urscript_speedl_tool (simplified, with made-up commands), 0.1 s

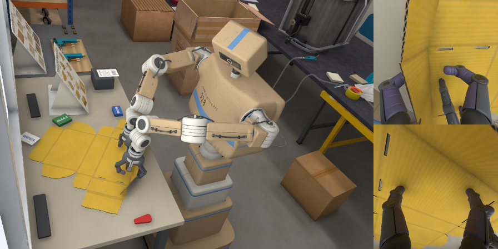R -59 1126 1085, -9 100 -4, 37 0 -93, 126, tips 0 -75 146, 0 73 147. L -22 1123 967, -11 99 1, -99 -11 10, 37, tips 0 22 129, 0 -31 131. Base. Camera 1942, 13 62 77, 98 -21 0

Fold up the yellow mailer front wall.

right: speedl(in_tool([0.000, 0.000, 0.000, 0.00, 0.00, 0.00]), a=5)
right: rq_move(20)
right: set_thumb([0.000, 0.000, 0.000])
right: set_index([0.000, 0.000, 0.000])
left: speedl(in_tool([-0.004, -0.020, 0.003, 0.00, 0.05, 0.00]), a=5)
left: rq_move(240)
left: set_thumb([0.000, -0.019, -0.009])
left: set_index([0.000, 0.016, -0.009])
set_base([0.000, 0.000, 0.00])
